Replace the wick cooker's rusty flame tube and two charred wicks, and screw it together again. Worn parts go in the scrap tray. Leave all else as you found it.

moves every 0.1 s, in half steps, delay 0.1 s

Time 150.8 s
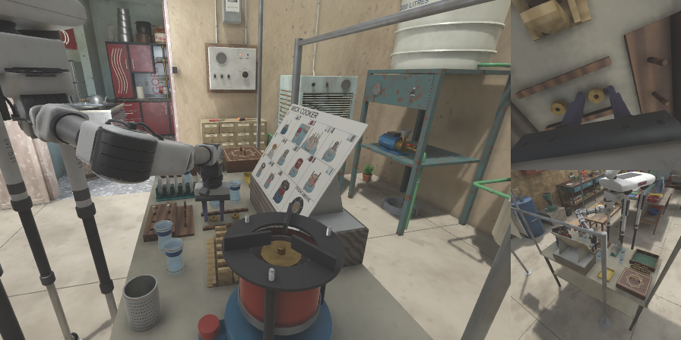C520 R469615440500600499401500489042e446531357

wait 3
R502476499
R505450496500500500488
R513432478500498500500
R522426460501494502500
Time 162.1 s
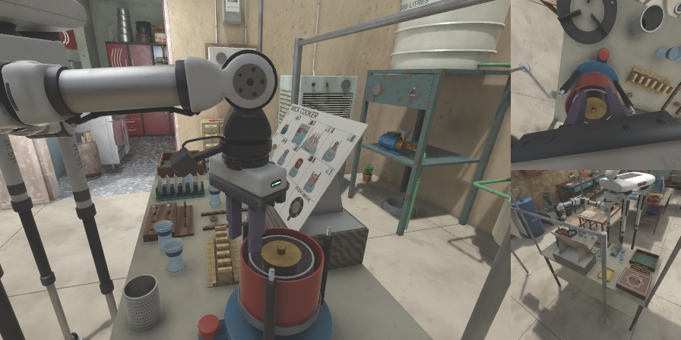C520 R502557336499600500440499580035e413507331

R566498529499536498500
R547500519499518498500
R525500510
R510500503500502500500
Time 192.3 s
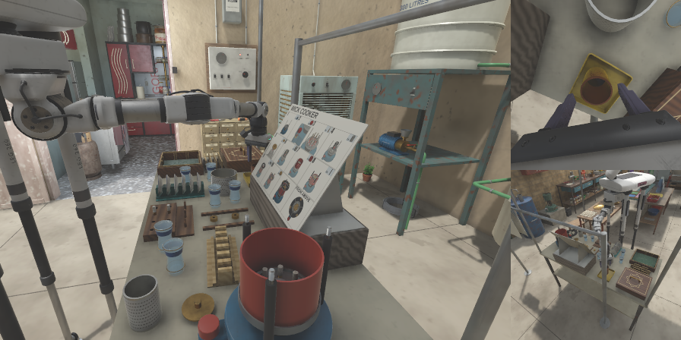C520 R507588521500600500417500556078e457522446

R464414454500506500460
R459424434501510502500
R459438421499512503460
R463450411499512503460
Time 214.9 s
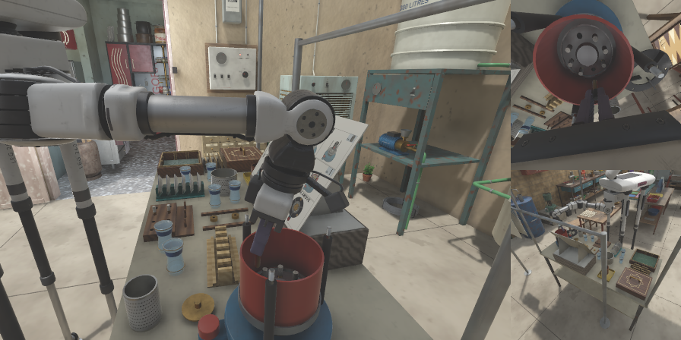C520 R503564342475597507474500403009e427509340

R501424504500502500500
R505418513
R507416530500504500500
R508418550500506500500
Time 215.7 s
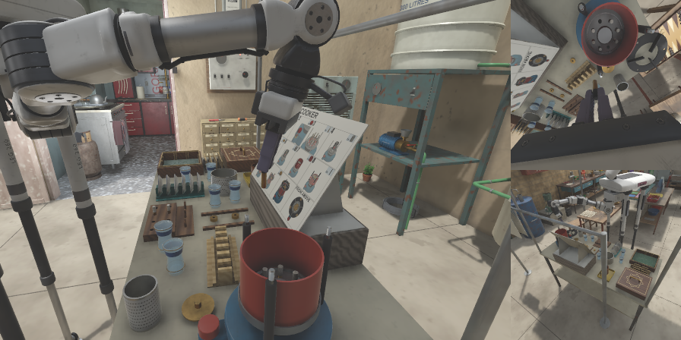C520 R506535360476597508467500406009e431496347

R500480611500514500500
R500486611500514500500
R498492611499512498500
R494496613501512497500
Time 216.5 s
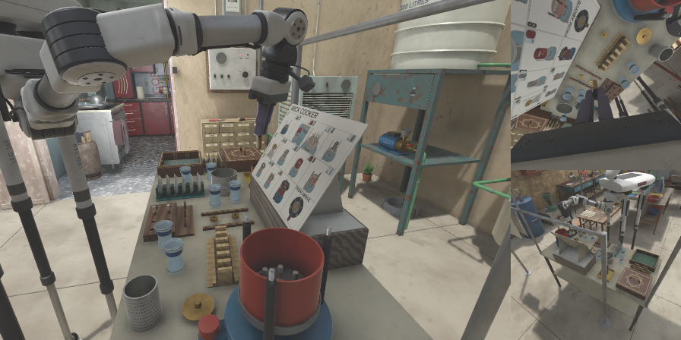C520 R504532411479597512448499414009e439489359

R486510607502512499500
R486512607502512499500
R485512610502512499500
R481514611500512500500
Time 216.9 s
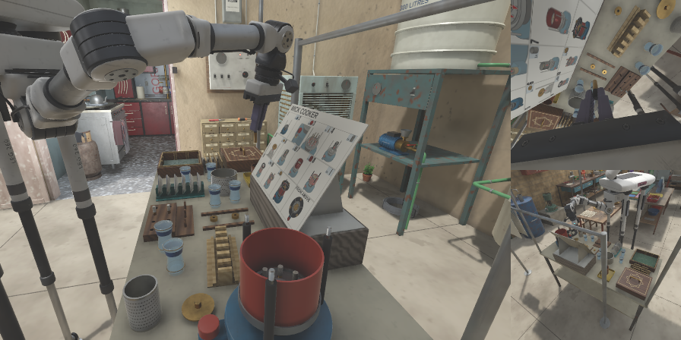C520 R501534434481597514441500419009e445488367

R483516611500514500500e535518549
R483520611502514499500e536524551
R485524610502512499500
R484524608500512500500
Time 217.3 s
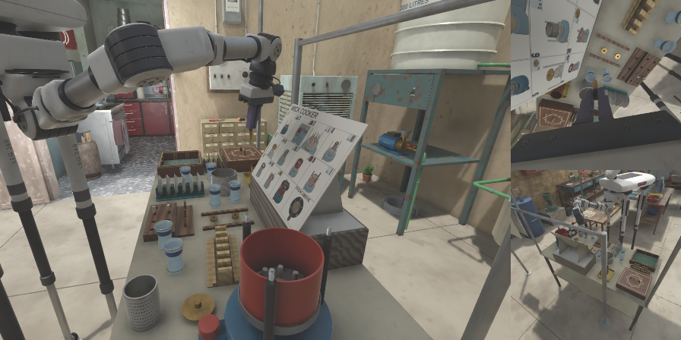C520 R498539458482597516433500425009e452492379

R481524607500514500500
R481528605502514499500
R483532604502512499500
R483534604502512499500
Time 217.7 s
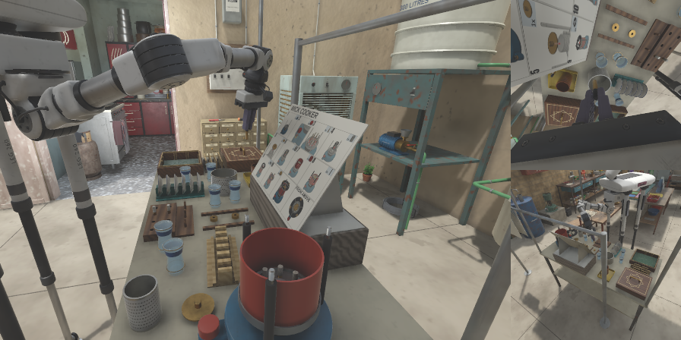C520 R495544478483597517427500432009e456493389

R483534604502512499500
R483534604502514499500
R486538601502514499500
R486542601502512499500e504516582
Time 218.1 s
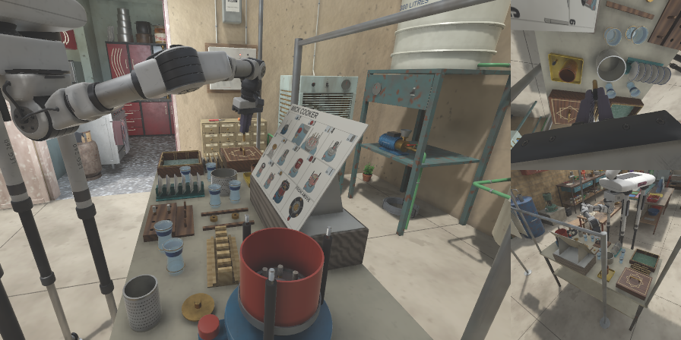C520 R492551500485597519421500439009e460496405

R489548598500512500500
R492552595500514500500
R498562588502514499500
R504572580502512499500
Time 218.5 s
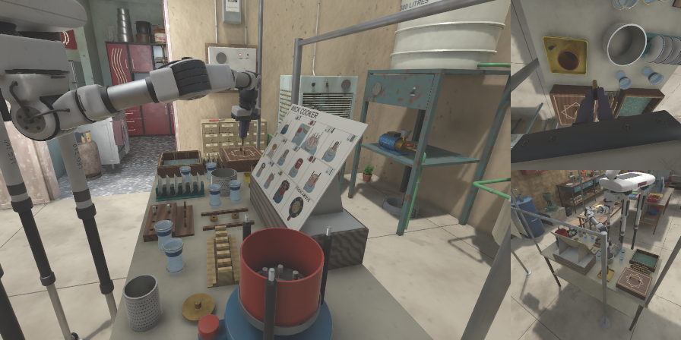C520 R490563523486597521415499448009e461504428

R511586564502512499500
R520594548502510499500
R529598528502508499500
R535596513502506499500
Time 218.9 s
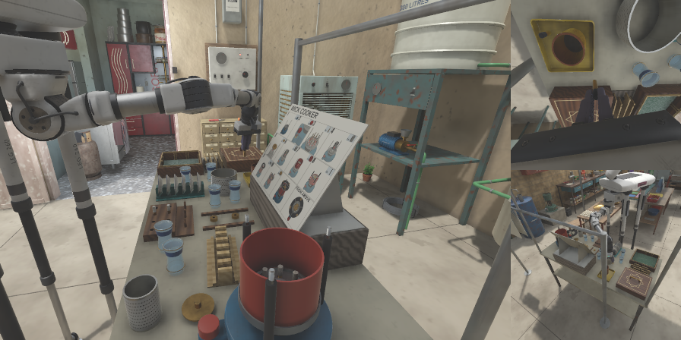C520 R493580533487597522412499453009e460513438

R530578502
R523554498
R514526497
hold
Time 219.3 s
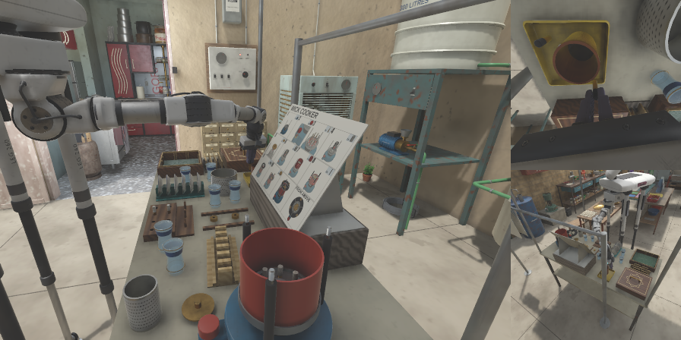C520 R499595534488597523411500455009e458524444

R500500500
hold
R499500498500502500500
hold
hold
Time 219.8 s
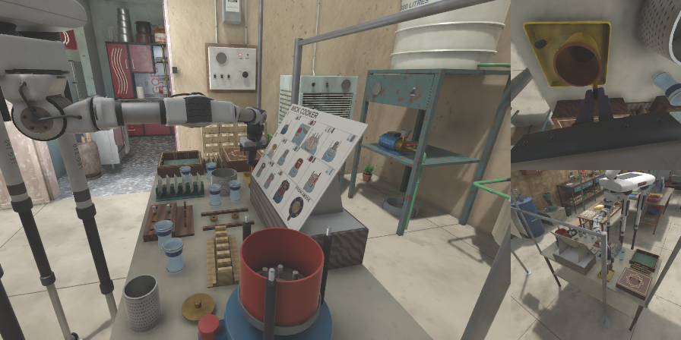C520 R499595534488597523410500456009e458524444

hold
R500516500
R498532501
R498538501
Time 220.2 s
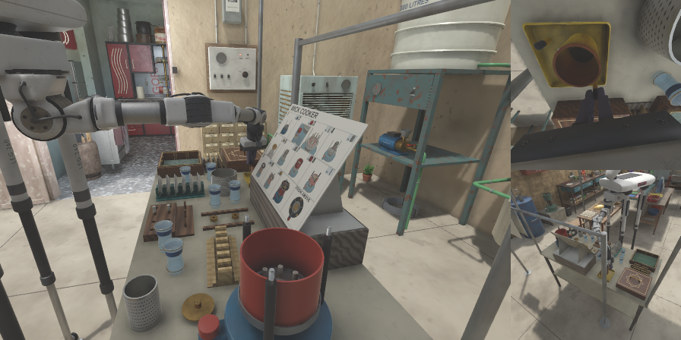C520 R499596534488597523410500456009e458524444

R500534500
R499528498
R500524500499500498515
R500514500500500500511
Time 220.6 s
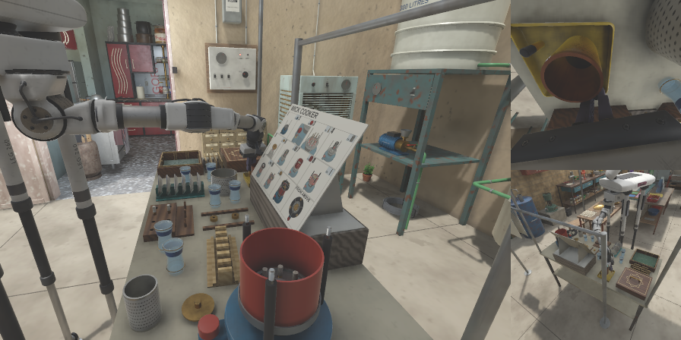C520 R498603534488597523410500456009e458528445

hold
R500500500500500500500
hold
R500500500
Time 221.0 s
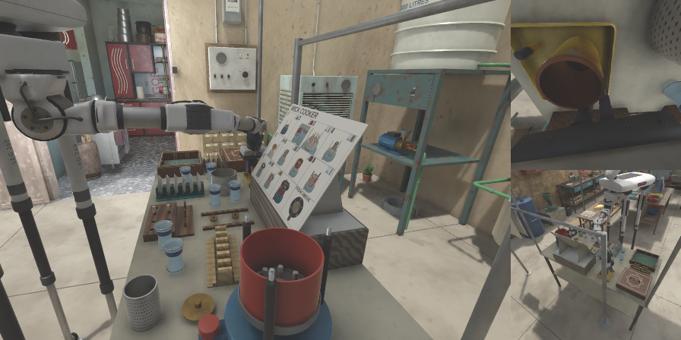C520 R498605534488597523410500456019e458530445

hold
hold
R500480500
R496462499
R484452497499496498500
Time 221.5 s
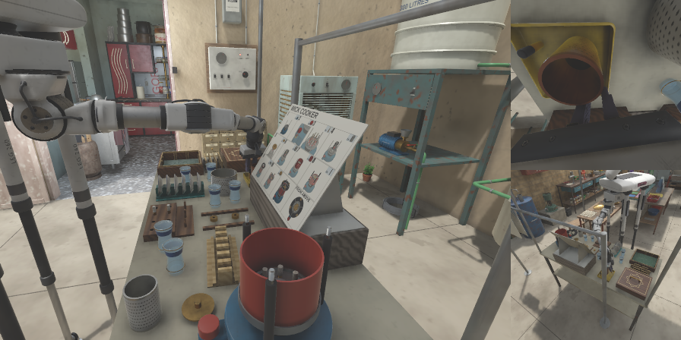C520 R498602534489597523410500456020e458529445

R466454493499492498500
R444456480499486496500
R428456465497478492500e517436441
R417462447495472491500e513436431
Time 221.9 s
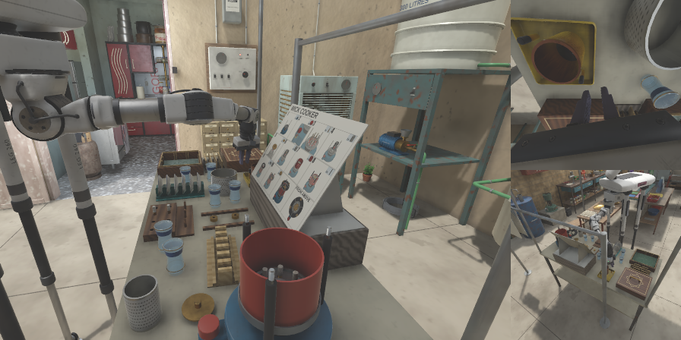C520 R489593531490597522414502449020e460521438

R413472438495470491500e509444433
R417486430495468491500
R423492424493468492500
R427494418493468492500
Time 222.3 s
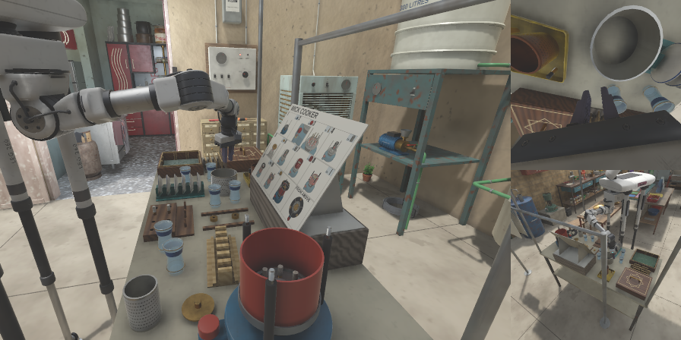C520 R469587516493599515430506429020e462506420

R431494415494468494500
R432498414494468494500
R434502413494466494500
R436504413492466495500
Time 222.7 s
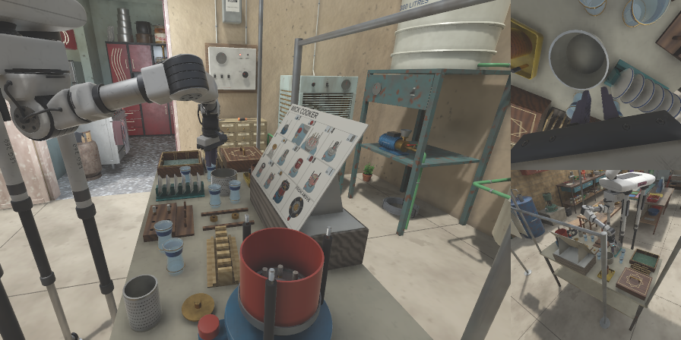C520 R455587498496599510449506414020e461499407

R438504412492468495500
R438504412492468495500e493502441
R440504411492468496500e494510436
R442504412492472496500
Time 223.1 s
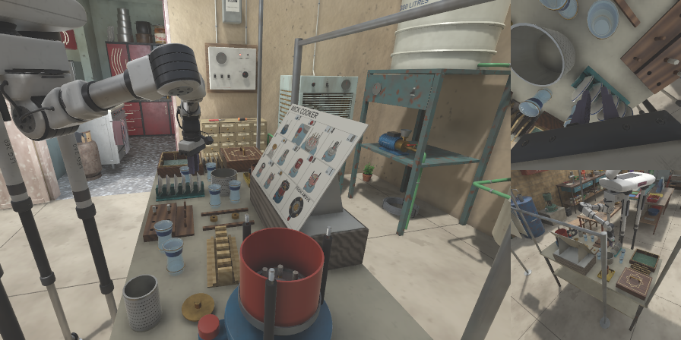C520 R443588482499600504468504405020e459496398

R446504415492476496500e488500445
R456506431495484498500e493524447
R470506453498492501500e495524457
R485504478
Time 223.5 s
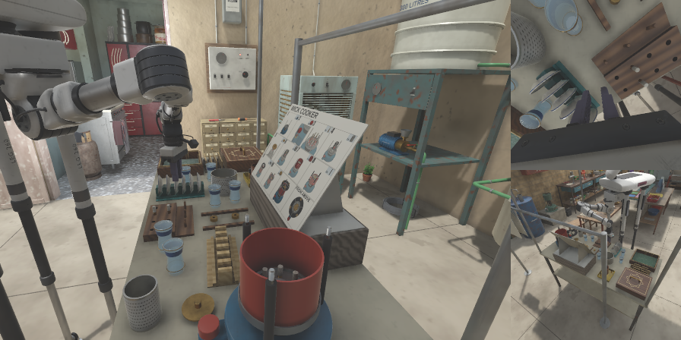C520 R432589466500600501482501402020e457498385

hold
R498500501
hold
hold
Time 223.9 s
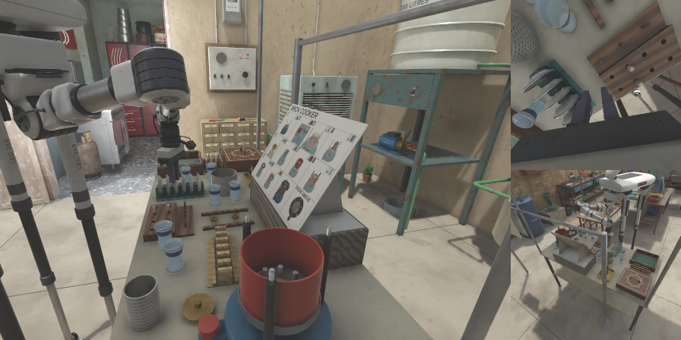C520 R431589464500600500483500402020e456499383

hold
B501497498
B502490492
B502480484
B503473478
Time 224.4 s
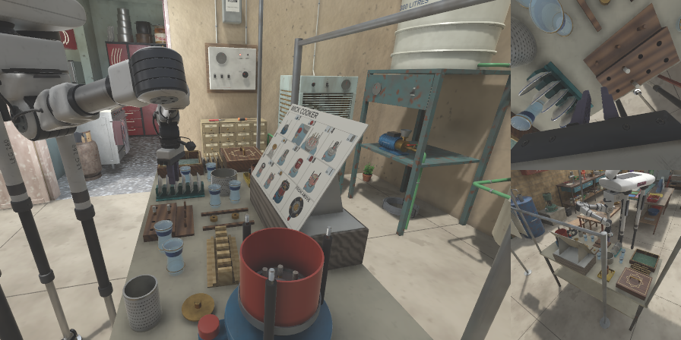C520 R432589458500600500480500402020e455499376

B503471476
B503475479
B502484486
hold
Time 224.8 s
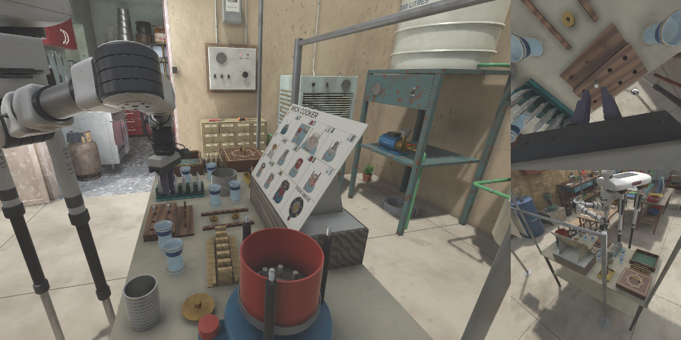C520 R432589440500600501475501403020e451499357

hold
hold
hold
hold
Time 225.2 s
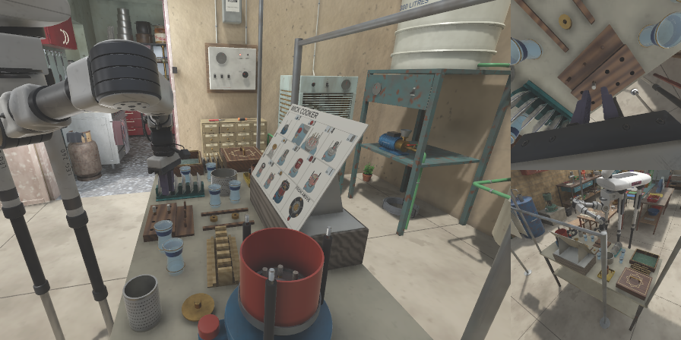C520 R432589440500600500475500403020e451499357

hold
hold
R496508508502500512525
R492518514505498526500
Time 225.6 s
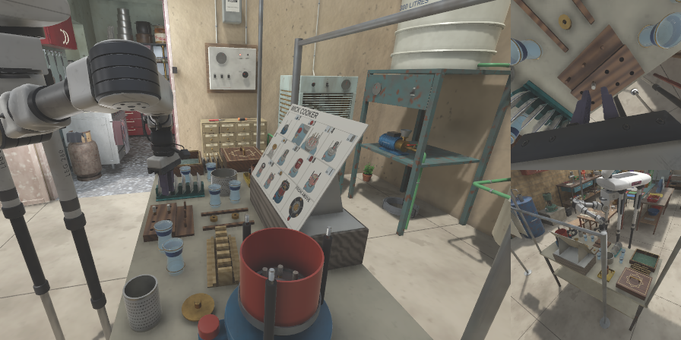C520 R432589440499600500475500403020e451499357

R491524516508498533500
R490526514508498533500
R493526509506498523500
R497524503
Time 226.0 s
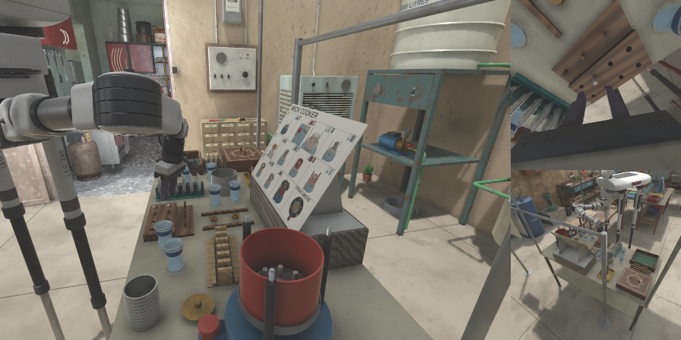C520 R431594443477597506476500403044e452510354

R500514500
hold
R500500500
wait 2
R499514498500500500478
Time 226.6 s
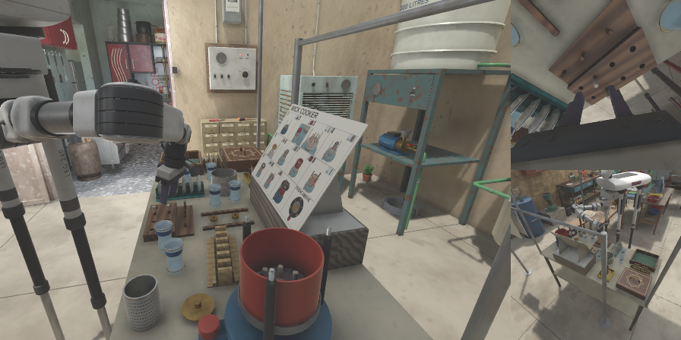C520 R430597443475597506476500403045e453513353

R499526496
R497530499
R496526501
R498522501
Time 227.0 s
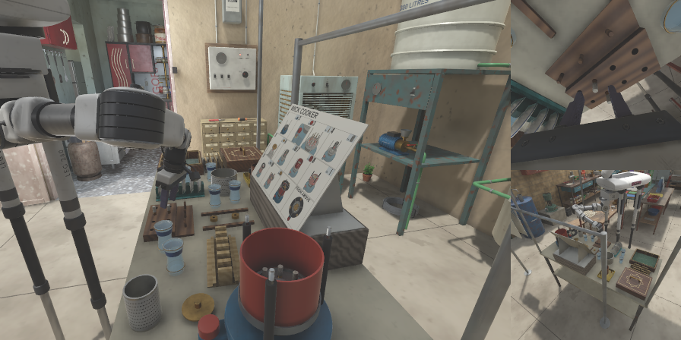C520 R430601443475597506476500403038e453516354

R499518498
R500512500
hold
R500500500
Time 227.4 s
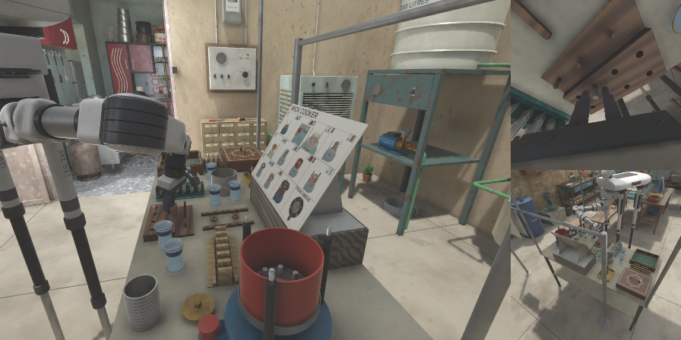C520 R430605443475597506476500403023e454518354

R500498500500500500477
hold
R500500500
hold
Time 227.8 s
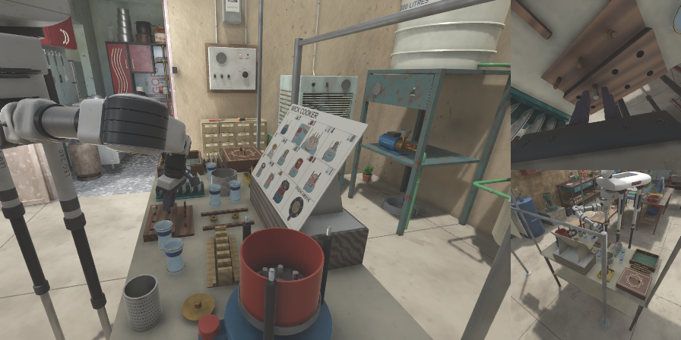C520 R430605443475597506476500403014e454518355

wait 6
R500502500
hold
hold
R498482501
R497464499
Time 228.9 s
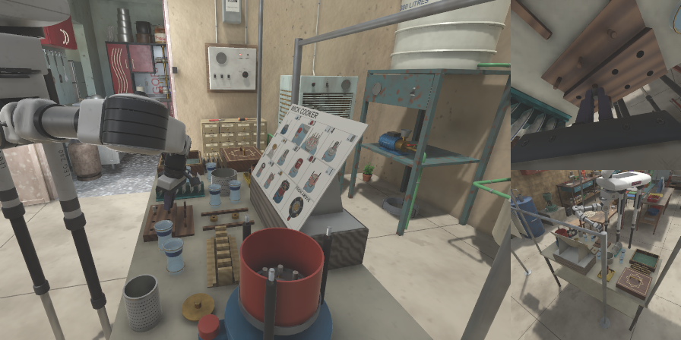C520 R430603443475597506476500403009e454517354

R499456498
R501462497
R502478499
hold
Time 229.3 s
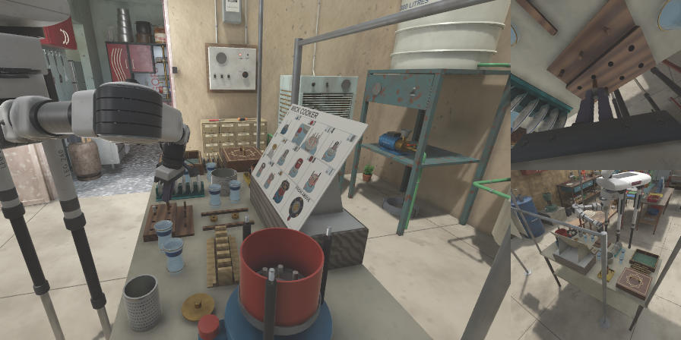C520 R430596443475597506476500403009e453513353

hold
hold
R516490486497504499500
R534480466497510499500
R552470449493524498500
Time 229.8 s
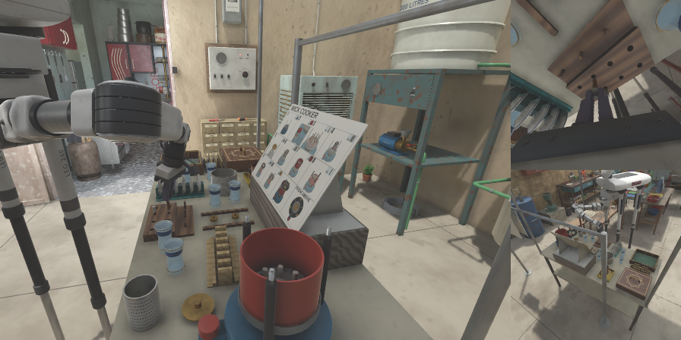C520 R431595442475597506475500403009e452512352

R563466439490540495500
R570462434486554492500
R573460431485564493500
R574462428484570491500
